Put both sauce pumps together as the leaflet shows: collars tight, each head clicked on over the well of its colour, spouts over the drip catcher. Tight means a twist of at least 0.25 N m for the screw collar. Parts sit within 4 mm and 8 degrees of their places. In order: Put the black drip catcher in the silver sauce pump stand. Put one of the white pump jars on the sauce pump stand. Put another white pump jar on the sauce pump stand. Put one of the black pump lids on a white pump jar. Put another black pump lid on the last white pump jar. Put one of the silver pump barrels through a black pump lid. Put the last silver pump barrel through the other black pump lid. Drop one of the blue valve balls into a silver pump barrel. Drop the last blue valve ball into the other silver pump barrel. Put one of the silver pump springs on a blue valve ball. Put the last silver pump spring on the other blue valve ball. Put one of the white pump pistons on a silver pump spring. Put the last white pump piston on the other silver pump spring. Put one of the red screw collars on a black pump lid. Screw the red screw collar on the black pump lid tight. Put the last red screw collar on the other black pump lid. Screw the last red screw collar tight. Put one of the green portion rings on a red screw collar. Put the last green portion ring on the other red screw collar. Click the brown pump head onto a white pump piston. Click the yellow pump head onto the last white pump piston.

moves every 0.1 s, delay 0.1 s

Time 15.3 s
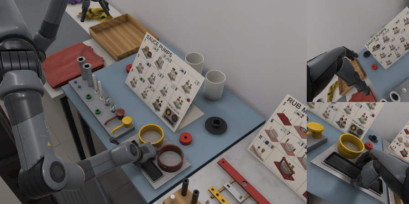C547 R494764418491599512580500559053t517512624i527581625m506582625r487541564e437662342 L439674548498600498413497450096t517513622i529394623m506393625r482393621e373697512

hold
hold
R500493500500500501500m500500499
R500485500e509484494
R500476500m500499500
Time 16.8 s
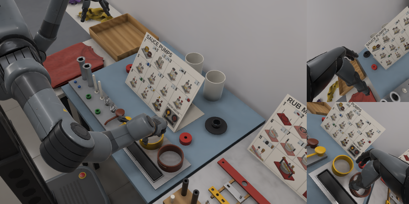C547 R504732426491599507558499582068t517505624i527589625m506589624r487540566e458630343 L439674548498600498413497450096t517513622i529394623m506393625r482393621e374697512

R517475513500487498500t500494500i501505500m500506500
R515477514499487498500t500496500i500504500m500504500
R516477514499486498500t500494500i501506500m500506500
R515477514499486498500t500498500i500502500m500502500
R516474514499485498500t500493500i501507500m500507500
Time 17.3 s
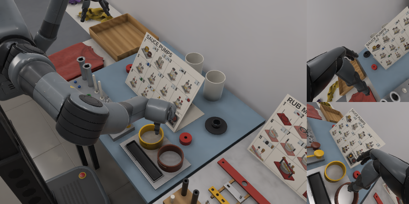C547 R515718433495600504534498594084t517497624i528597625m506597625r487540566e469616352 L439674548498600498413497450096t517513622i529394623m506393625r482393621e374698512

R518472514498484498500t500497500i500502500m500503500
R519471515499483498500t500493499i501506499m500508500
R519472515499484498500t500498500i500501500m500503500
R516476513499486499500t500495499i501506499m500506500
R511482510499490499500
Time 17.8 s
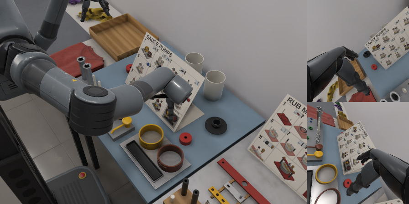C547 R524704440498600500505500600096t517490623i529604624m506604625r487540566e474616357 L439674548498600498413497450096t517513622i529394623m506393625r482393621e374698512

R505490506500495499500
hold
hold
R500500500500500500500
hold
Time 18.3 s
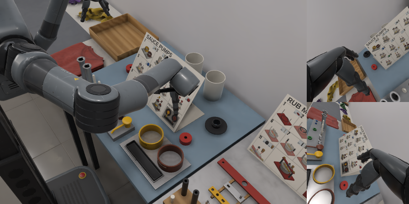C547 R526701442499600500501500600096t517488622i529605624m506607625r487540566e475616359 L439674548498600498413497450096t517513622i529394623m506393625r482393621e374698512

hold
R500500500
hold
hold
hold
hold
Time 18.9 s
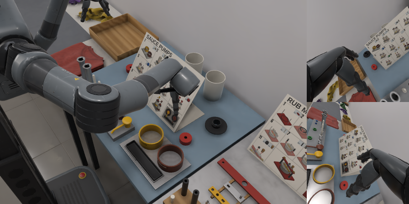C547 R526701442499600500501500600096t517488622i529605624m506607625r487540566e475616359 L439674548498600498413497450096t517513622i529394623m506393625r482393621e374698512

hold
hold
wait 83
B501500499
B505500491
B512500476
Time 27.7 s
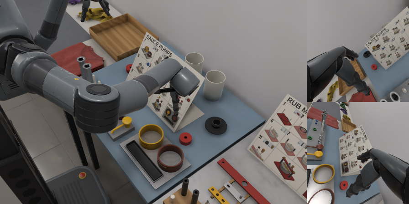C547 R526701441499600500501500600096t517488622i529605624m506607625r487540566e475616358 L440674548498600498413498451096t517513622i529394623m506393625r482393621e375698513

R502501499 B521499459
L505501499 B528499445
B533498436
R503502499 B536498431
B537498431
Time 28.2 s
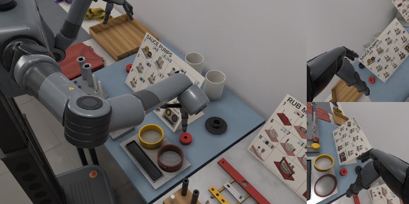C547 R537702416499600500521500598096t517488622i529605624m506607625r487540566e469616346 L474674539498600498405497469096t517513622i529394623m506393625r482393621e403698517

R498499499 B534498437
B529498445
B522499458
R498499501 B514499475
L497499501 B507500493
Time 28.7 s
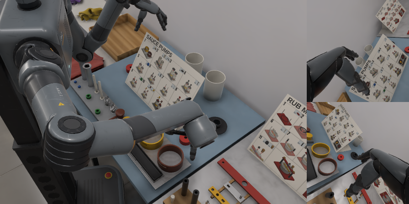C547 R542702393499600501538500592096t517487622i529605624m506607625r487540566e463616336 L502674525497600499401497487096t517513622i529394623m506393625r482393621e427698516

R498498503 L496499503 B507500510
B513500528
R501499503 L500501503 B523501544
R505502503 B531501558
R508503504 L507503503 B536502566
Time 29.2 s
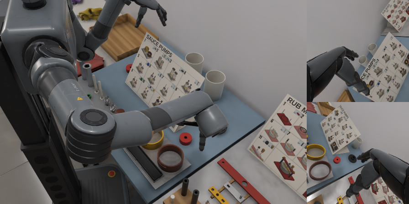C547 R552701406500600501531499595096t517487622i529605624m506607625r487540566e476616341 L501673534498600499402498478096t517513622i529394623m506393625r482393621e430698519

L504502503 B539502570
B538502569
B534502562
B527501551
B519501535
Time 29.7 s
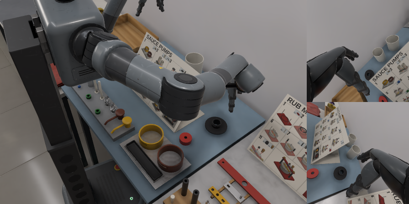C547 R581702453498600500505500600096t517487622i529605624m506607625r487540566e525616371 L498675564498600498411497454096t517513622i529394623m506393625r482393621e432698530

R498499496 B510500517
R498499495 L499498496
R498499495 L499498495
hold
hold
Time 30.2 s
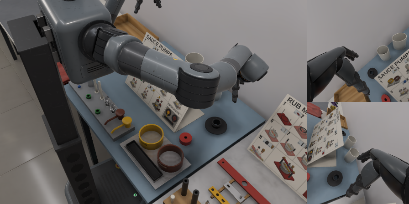C547 R582701457499600500502500600096t517487622i529605624m506607625r487540566e530616375 L497674565498600498413498452096t517513622i529394623m506393625r482393621e432698531

hold
R501501502
hold
hold
L499499499
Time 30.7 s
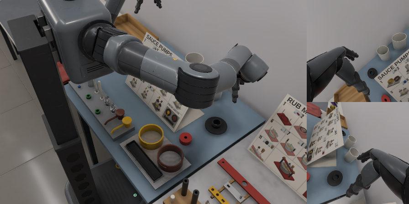C547 R583702458499600500502500600096t517487622i529605624m506607625r487540566e530616375 L498674566498600498412497452096t517513622i529394623m506393625r482393621e432698531

hold
Rt500499500i500502499
Rt500494498i501508496m500504498r500500505
Rt500486493i502518490m500512493r500507525 L500500500
Rt500481489i503523485m500519487r497543547
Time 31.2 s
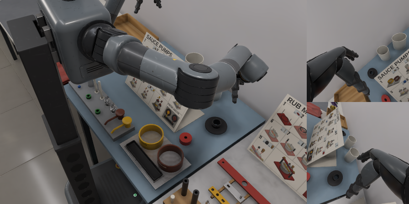C547 R583702458499600500502500600096t517481620i529610622m506611622r487540575e530616375 L497674566498600498412497452096t517513622i529394623m506393625r482393621e432698531

Rt500482487m500519486r493580535
Ri501511489m500513489r493581510
hold
Rr498519491
Rr499506496
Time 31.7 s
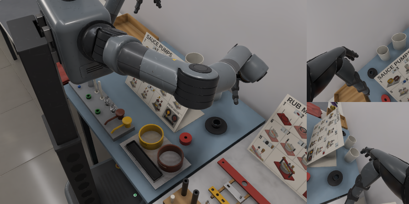C547 R582701458499600500502500600096t516464607i532630607m506631607r480627606e530616375 L497674566498600498412497452096t517513622i529394623m506393625r482393621e432698531

R500501504500499500500t500501500i500498501r500501500
R501504512500496500500t500504503i500496503m500499501
R503507522500493500500i499495504m500496504r500496504
R506511533500491500500i500498501m500498501
R507514541500489500500t500501500i500500501m500499501r500498501
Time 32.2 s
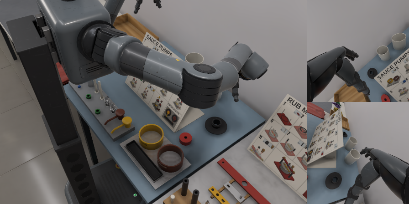C547 R583704464498600500495500600096t517467609i531626610m506629609r480628607e533619379 L497674565498600498412497452096t517513622i529394623m506393625r482393621e432698531

R505516543500488500500t500503504i500497503m500495504r501495504
R504516544500487500500t500504505m500492507r501495504
R503515543500488499500t500506505i499494504m500495504e517519542
R501516541500489499500t500505503i499495504m500495504r501495504
R499518538500491499500t500504502i499495504m500495504r501495504
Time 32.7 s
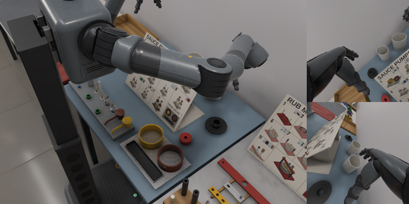C547 R586713490498600500471500596096t517473615i531621614m506622615r481621612e545633403 L497674566498600498412497452096t517513622i529394623m506393625r482393621e432697531

R497519534500495499500i499496503
R496519531500498499500i500497502
R494520528t500501500
R493520526e500511525
R492521525i500499501m500499501r500499500
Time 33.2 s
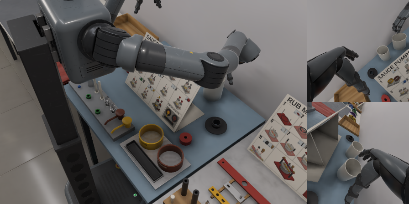C547 R584724506498600499466500594096t517476617i530616617m506617619r481617615e547641420 L497674566498600498412497452096t517513622i529394623m506393625r482393621e432697531

R492521525t500499500i500497502m500498501
R492519522t500498499i500499501m500499501
R494515517t500503501i500498501m500499500
R495510511t500511504i500495502m500497501
Rt500502500i500500499m500500499
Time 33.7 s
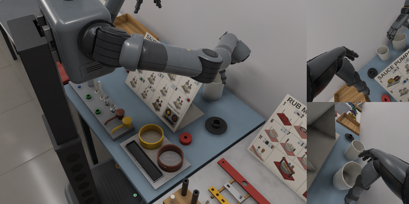C547 R580733516499600499466500594096t517477617i530614619m506616620r481616615e545647429 L497674566498600498412497452096t517513622i529394623m506393625r482393621e432697531

Ri500502499
Rm500502499
Rm500501500
R500504500
R500514501
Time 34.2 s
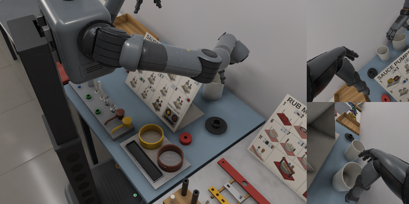C547 R580734517499600499466500594096t517478617i530615618m506616619r481616615e545648430 L497674566498600498412497452096t517513622i529394623m506393625r482393621e432697531

R500521501
R500523500
R500518500
R499509500
R500502500
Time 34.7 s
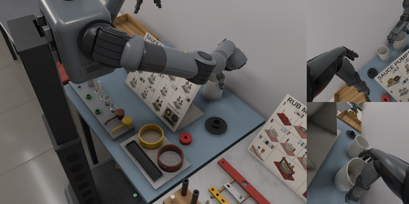C547 R580743517499600499466500594096t517478617i530615618m506616619r481616615e542653435 L497674566498600498412497452096t517513622i529394623m506393625r482393621e432698531

hold
hold
Rt500505503i499494503m500495503r500496503
hold
Rt500504502i499495503m500495503r500496503
Rt500500499i500496503m500495503r501495503
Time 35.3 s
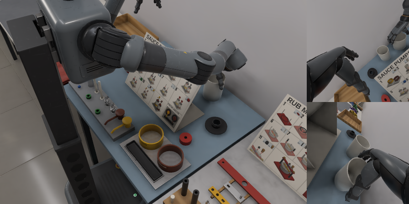C547 R580743517499600499466500594096t517482619i530610621m506612622r481613618e541654435 L497674566498600498412497452096t517513622i529394623m506393625r482393621e432697531

Ri500496502m500495502r501494503
Rt500503502i499495503m500495502r501494502
Rt500502502i500496502m500495501r501494501
Rt500503502i500497501m500496500r500495500
Rt500504502i500501499m500495500r500495500
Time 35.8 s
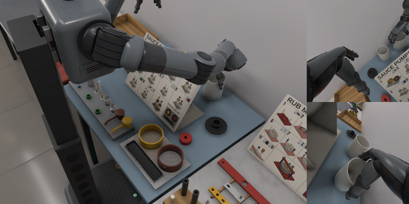C547 R580743517499600499466500594096t517484620i529605624m506605625r482604621e542654435 L497674566498600498412497452096t517513622i529394623m506393625r482393621e432697531

Rt500505502i500503499m500495500r500495500
Rt500505502m500494500r500495500
Rt500501500i500502499m500499500r500499500
Rt500512503i500494502m500496501
Rt500528505i499486504m500492501
